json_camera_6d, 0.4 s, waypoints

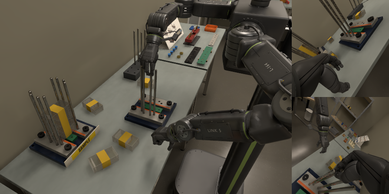R 22 -100 811, 0 79 61, -39 56 -73, 0, tips 13 32 104, 20 42 105, 5 46 105, -8 35 48, -18 35 43. L 68 186 772, -1 79 61, 76 40 -51, 43, tips 13 -11 104, 20 -67 105, 5 -67 105, -8 -34 55, -18 -33 50. Base. Camera 691, 1 -79 -61
{"right": {"position": [0.022, -0.100, 0.811], "rotation": [0.920, 0.239, -0.312, -0.393, 0.560, -0.730], "gripper": 0.000, "thumb": [0.013, 0.032, 0.104], "index": [0.020, 0.042, 0.105], "middle": [0.005, 0.046, 0.105], "ring": [-0.008, 0.035, 0.048], "little": [-0.018, 0.035, 0.043]}, "left": {"position": [0.068, 0.186, 0.772], "rotation": [0.652, -0.459, 0.603, 0.758, 0.404, -0.511], "gripper": 0.043, "thumb": [0.013, -0.011, 0.104], "index": [0.020, -0.067, 0.105], "middle": [0.005, -0.067, 0.105], "ring": [-0.008, -0.034, 0.055], "little": [-0.018, -0.033, 0.050]}, "base": [0.000, 0.000, 0.000]}

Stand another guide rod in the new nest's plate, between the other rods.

{"right": {"position": [0.023, -0.100, 0.812], "rotation": [0.919, 0.239, -0.312, -0.393, 0.561, -0.729], "gripper": 0.000, "thumb": [0.014, 0.037, 0.102], "index": [0.019, 0.039, 0.104], "middle": [0.005, 0.042, 0.103], "ring": [-0.008, 0.034, 0.049], "little": [-0.018, 0.034, 0.044]}, "left": {"position": [0.068, 0.186, 0.772], "rotation": [0.652, -0.459, 0.604, 0.758, 0.404, -0.512], "gripper": 0.042, "thumb": [0.013, -0.011, 0.104], "index": [0.020, -0.067, 0.105], "middle": [0.005, -0.067, 0.105], "ring": [-0.008, -0.034, 0.054], "little": [-0.018, -0.033, 0.049]}, "base": [0.000, 0.000, -0.001]}
